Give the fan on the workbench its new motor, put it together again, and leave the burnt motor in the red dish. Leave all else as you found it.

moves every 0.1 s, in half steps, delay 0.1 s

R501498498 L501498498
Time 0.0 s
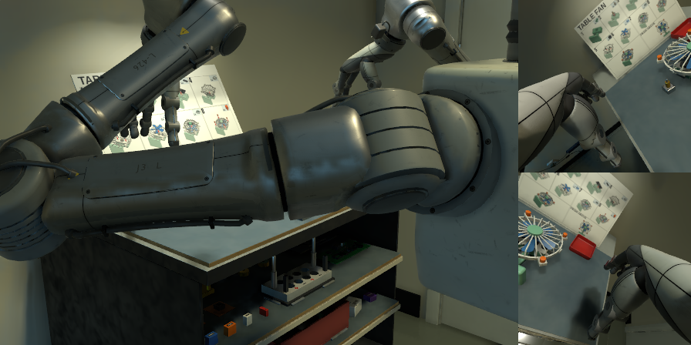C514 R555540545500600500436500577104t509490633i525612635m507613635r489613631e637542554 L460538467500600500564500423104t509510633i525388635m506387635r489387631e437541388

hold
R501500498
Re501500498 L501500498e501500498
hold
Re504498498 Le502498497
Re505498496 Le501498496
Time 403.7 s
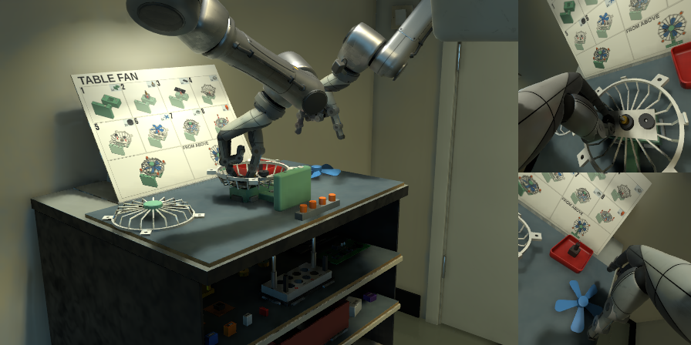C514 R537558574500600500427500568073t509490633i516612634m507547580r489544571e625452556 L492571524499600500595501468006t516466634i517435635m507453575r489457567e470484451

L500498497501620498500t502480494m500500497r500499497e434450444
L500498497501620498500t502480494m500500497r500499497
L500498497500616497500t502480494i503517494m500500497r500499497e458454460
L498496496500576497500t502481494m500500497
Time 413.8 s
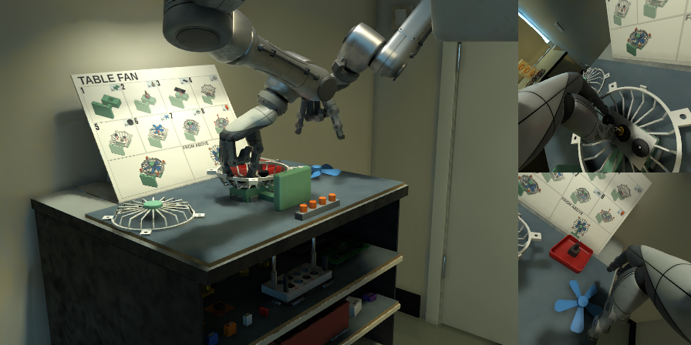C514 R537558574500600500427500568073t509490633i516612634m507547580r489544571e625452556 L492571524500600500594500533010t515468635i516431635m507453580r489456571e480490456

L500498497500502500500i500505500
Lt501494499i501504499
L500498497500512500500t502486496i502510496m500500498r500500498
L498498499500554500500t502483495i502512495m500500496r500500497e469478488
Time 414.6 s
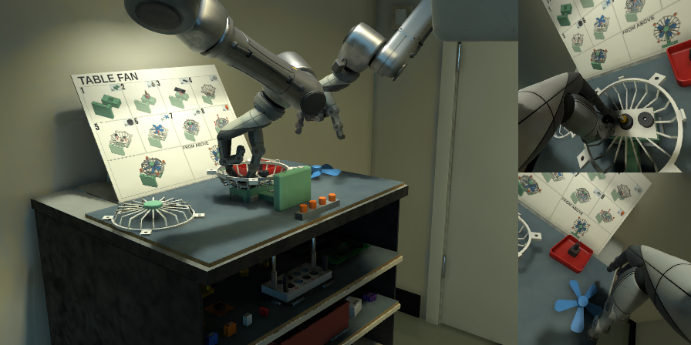C514 R537558574500600500427500568073t509490633i516612634m507547580r489544571e625452556 L492571524499600500593501464007t516467634i517435635m507453576r489456567e470483451

L500498497501620498500t502480494i502514496m500500497r500499497
L500498497501620498500t502479493i502514495m500500497r500499497e447452451
L498498496500610497500t502479493m500500497r500499497
L495498496500568497500t502480494m500500497r500499497
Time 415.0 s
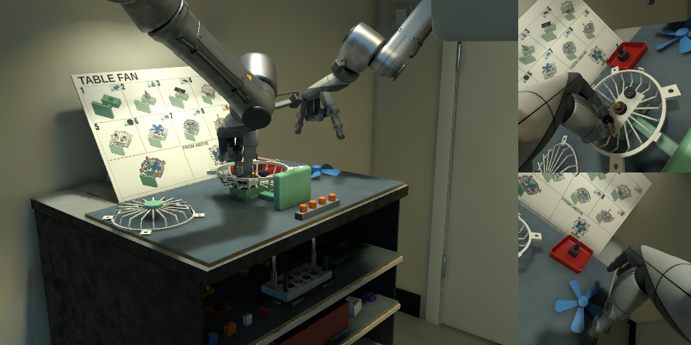C514 R537558574500600500427500568073t509490633i516612634m507547580r489544571e625452556 L492571524499600500532500405006t516466634i517436635m507453572r489455563e457473441

Lt502481494m500500497
L497498498502504497500t502481494m500499497r500499499
Lt502480494
Lt502480494
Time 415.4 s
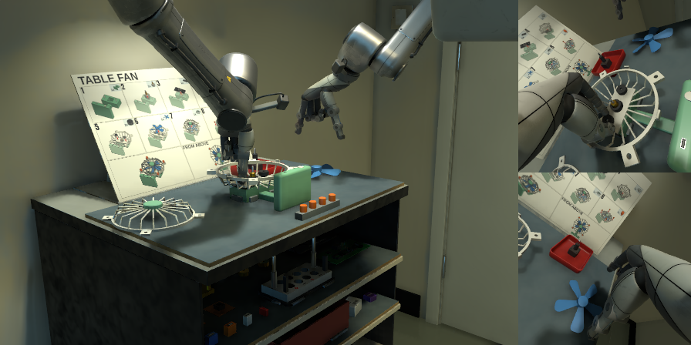C514 R537558574500600500427500568073t509490633i516612634m507547580r489544571e625452556 L492571524500600500512500401006t516466634i517435635m507452568r489454561e454470438

Lt502483495
Lt501492498i501507498
L497498500500498500500t500501500i500501500
L497498500500464500500i500499500e512510514
L496498499500416500500e526526528
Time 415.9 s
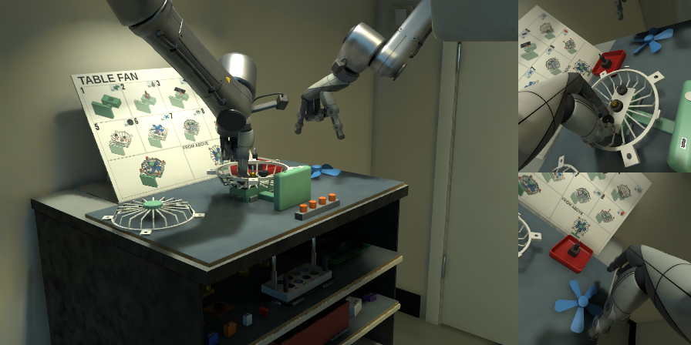C514 R537558574500600500427500568073t509490633i516612634m507547580r489544571e625452556 L492571524500600500513500401008t516467634i517434635m507451568r489454561e454470438

L498496499500388500500t500499500i500499500
L502494497500380503500t500500499i500498500e558548555
L504494498500378503500t500501499i500496500
L503496500498378503500e579550561
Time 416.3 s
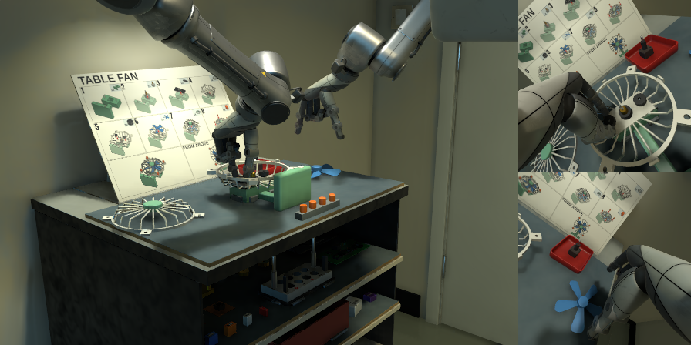C514 R536558574500600500427500568073t509490633i516612634m507547580r489544571e625452556 L491570524502600501575499434012t515470635i517433635m507452568r489454561e461477444

L502500497498380503500
L504502495498380503500
L503504492498414503500m500501504r500501503e569534538
L502500494499462502500i499499500m500501506r500502506e536510523
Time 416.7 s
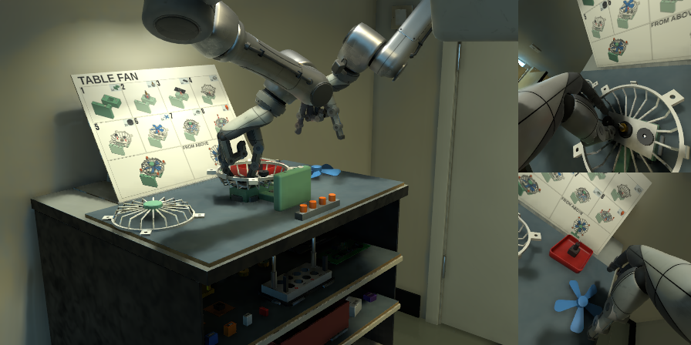C514 R537558574500600500427500568073t509490633i516612634m507547580r489544571e625452556 L491571524501600501599499516014t515471634i517430635m507452568r489454561e477489454

Lm500501504r500502507
L501498496m500500502r500501505
L501500496499500502500m500500502r500500503
Li500499500m500500508r500500504
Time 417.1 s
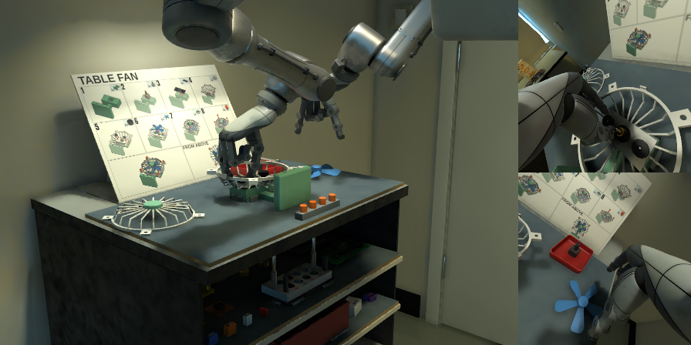C514 R536558574500600500427500568073t509490633i516612634m507547580r489544571e625452556 L491571524500600501595500533014t515471634i516428635m507453572r489456568e480490456

Lt500497500i500503500
Lt500496500i500504500
hold
L500496497500502500500t500499500i500504500
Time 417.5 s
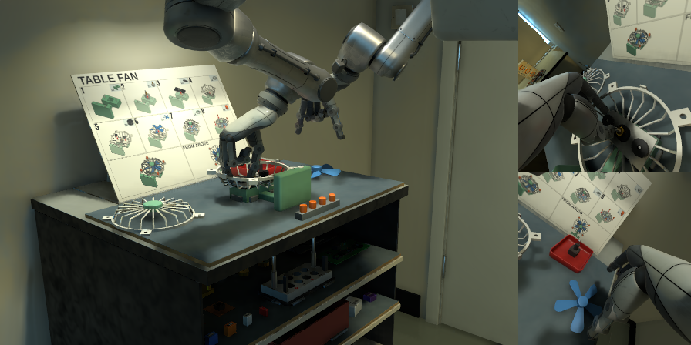C514 R537558574500600500427500568073t509490633i516612634m507547580r489544571e625452556 L491571524499600500595501533011t515469634i516430635m507453580r489456571e481490457

Lt500501500i501504500
L500498497i501505500
L500498497500532500500i500501500
L500498497500578500500t501492498i501507498m500500499r500500499
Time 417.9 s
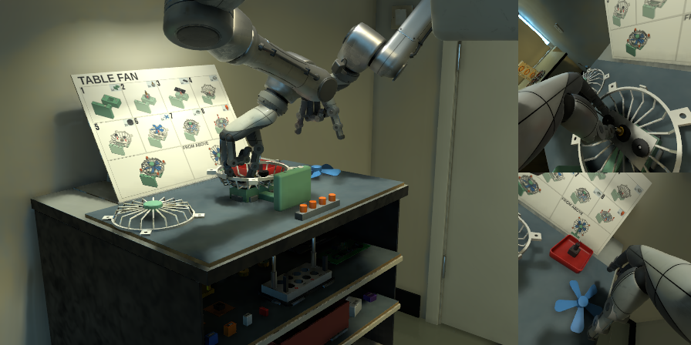C514 R537558574500600500427500568073t509490633i516612634m507547580r489544571e625452556 L491571524499600500595501532010t515469634i517434636m507453580r489456572e481490457

L500498497501608498500t501485496i502513495m500500496r500500497e430456463
L500498497501618498500t502481494i503517493
L500498497501620498500t501482495m500500497r500500497e428444452
L500498497501620498500t501482495m500500497r500500497
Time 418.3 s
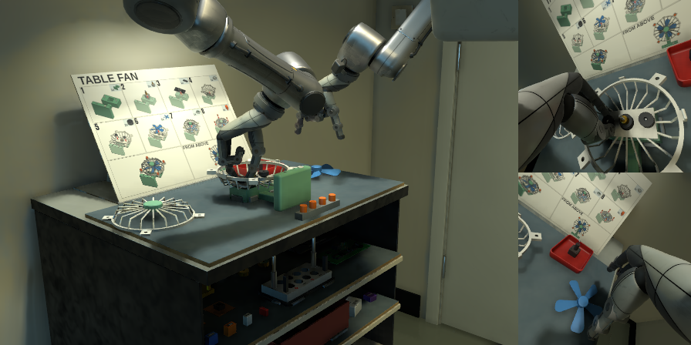C514 R537558574500600500427500568073t509490633i516612634m507547580r489544571e625452556 L491571524499600500593501463007t516467634i517436635m507453577r489456569e468482450

L500498497500620497500t501482495i502515495m500500497r500500497e442452448
L500498497500620497500t501482495m500500497r500500497
L499498494501590498500t501482495m500500497r500499497e470468470
L498498496502542497500t502482494m500500497r500499497
